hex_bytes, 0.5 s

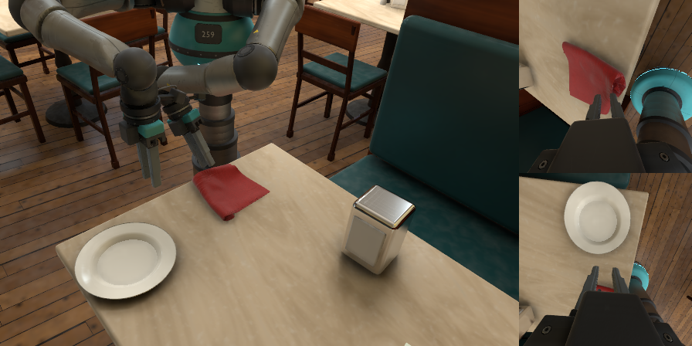R -194 513 628, 0 100 -1, -68 0 74, 25. L -108 623 831, 44 87 -23, -76 50 42, 16. Camera 1429, 3 62 79, 100 -5 0

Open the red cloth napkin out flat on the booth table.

6528AE8EF800800800B087A140482B47A8AAA42B96
